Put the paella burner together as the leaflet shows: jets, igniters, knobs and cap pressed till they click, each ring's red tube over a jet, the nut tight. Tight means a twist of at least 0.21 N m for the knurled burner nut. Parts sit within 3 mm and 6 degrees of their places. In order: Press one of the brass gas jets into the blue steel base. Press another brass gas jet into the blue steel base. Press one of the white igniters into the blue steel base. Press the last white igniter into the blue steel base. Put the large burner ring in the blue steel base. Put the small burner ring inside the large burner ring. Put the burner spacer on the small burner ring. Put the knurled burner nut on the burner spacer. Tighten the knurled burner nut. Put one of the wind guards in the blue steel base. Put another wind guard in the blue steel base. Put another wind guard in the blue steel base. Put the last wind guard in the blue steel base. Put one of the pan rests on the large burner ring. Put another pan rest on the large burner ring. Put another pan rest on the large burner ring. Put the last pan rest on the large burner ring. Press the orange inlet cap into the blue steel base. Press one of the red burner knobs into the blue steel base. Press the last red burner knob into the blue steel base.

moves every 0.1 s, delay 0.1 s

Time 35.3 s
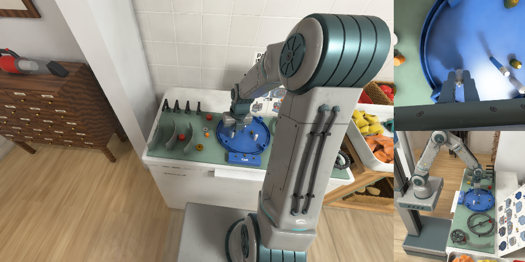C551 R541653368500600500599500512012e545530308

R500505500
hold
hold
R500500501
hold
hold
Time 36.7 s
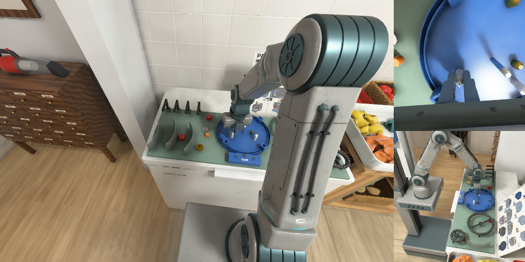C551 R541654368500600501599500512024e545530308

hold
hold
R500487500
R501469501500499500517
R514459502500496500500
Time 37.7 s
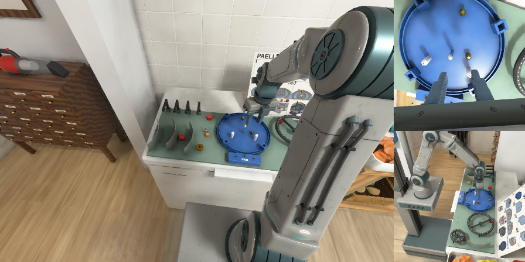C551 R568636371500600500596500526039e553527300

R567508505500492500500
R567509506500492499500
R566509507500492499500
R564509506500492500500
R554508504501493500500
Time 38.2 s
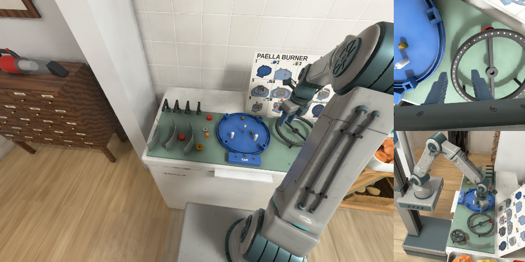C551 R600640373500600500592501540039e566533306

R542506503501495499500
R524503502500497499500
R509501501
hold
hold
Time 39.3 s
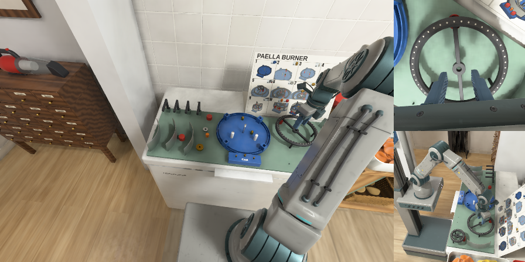C551 R616648374500600500589500546039e578541312

R499519500
R500510500
R500504499
hold
R500500500
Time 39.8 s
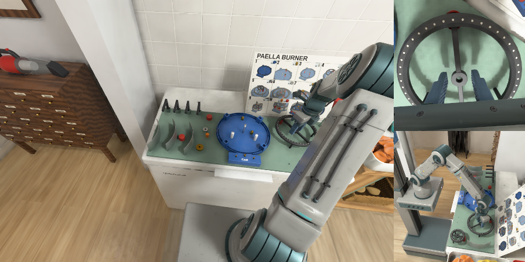C551 R616655374500600500589500546039e579543314

R500499500501500500461
hold
R500500500500500500500
hold
hold
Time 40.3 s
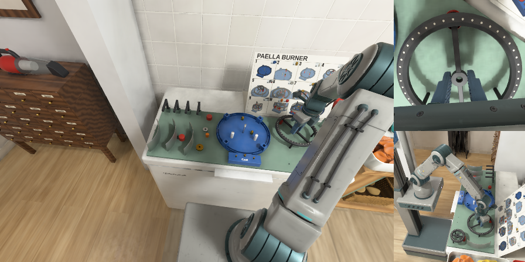C551 R616655374500600500589500546026e579543314

hold
R500482500
R497464501500502500500
R483454501500507500500
R466456500500512500500
R451466500500515500500
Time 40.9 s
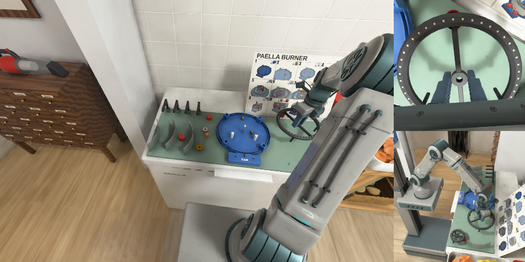C551 R610641374500600500592500539026e575538310

R443476499500516500500
R441484500500515500500
R440487500500515500500
R439490500500515500500
R440494500500514501500
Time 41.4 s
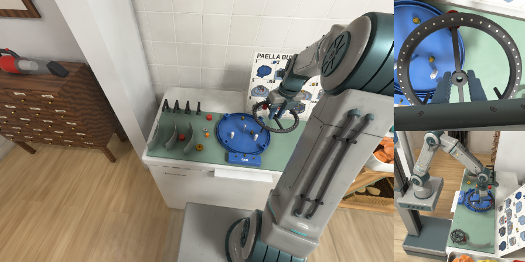C551 R580631374501600500599499510026e558528302

R444503500500514501500
R451513500500513500500
R469521499500509500500
R488523499500505501500
R499515500500503501500
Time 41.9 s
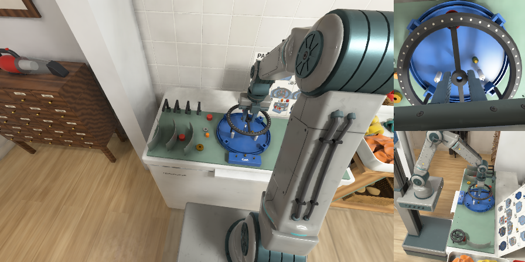C551 R556638375501600500599500488026e548527302

hold
hold
hold
hold
hold
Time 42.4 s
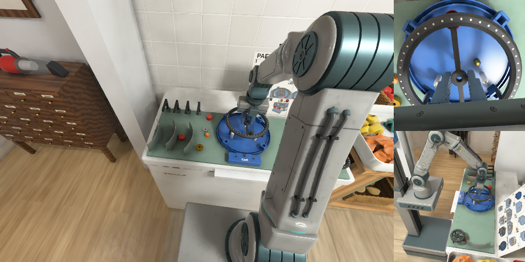C551 R555641375500600500599500486026e548528305

R500499500501500500500
R500502500501501500500
R500503500501501500500
R500504500501501499500
R500504500
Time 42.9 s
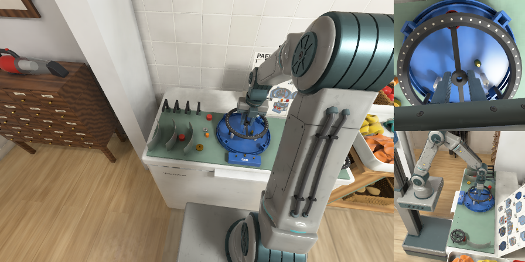C551 R555642375500600501599500485026e548529305

R500504500
R500503499
R500504499
R500504499
R500504500
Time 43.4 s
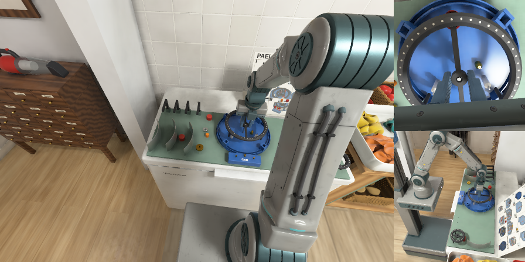C551 R555646375501600502599500485026e548530307

R500503500
R500503500
R501504500
R500504500
R500503500
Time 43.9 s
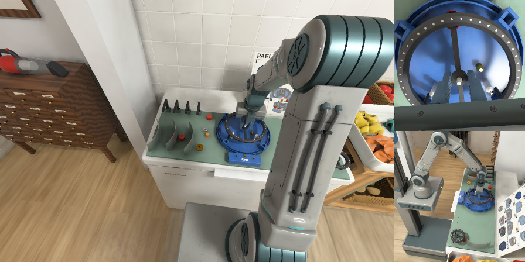C551 R556649375501600502599500485026e548531309

R500503500
R500503500
R500504500
R500503500
R500501500
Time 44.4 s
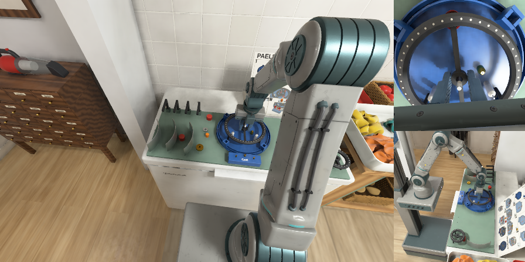C551 R555652375501600502599500485026e548532311

hold
hold
R500498500
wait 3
R500500500500500500514
R500500500500500500509
hold
hold
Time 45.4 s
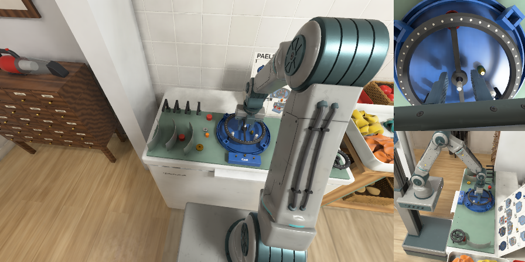C551 R555652375501600502599500485035e548532311

R500498500
R500485500
R502469499500500500504
R514462493
R529466487
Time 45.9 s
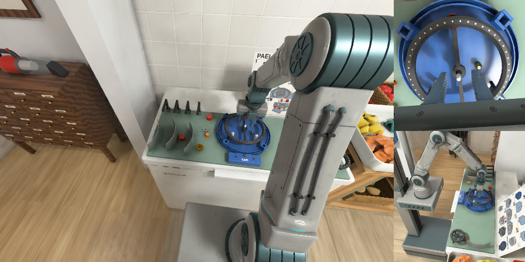C551 R556643375501600502599500485039e548529307

R543481481
R552496477
R556504475499499500500
R557505475
R556505475
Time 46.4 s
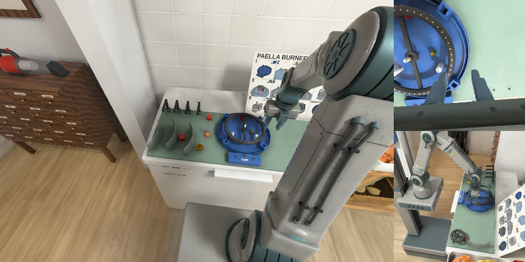C551 R582637363500600501599500486039e554525297

R556505475
R556505475500500500500
R556504475
R556504476
R557505476
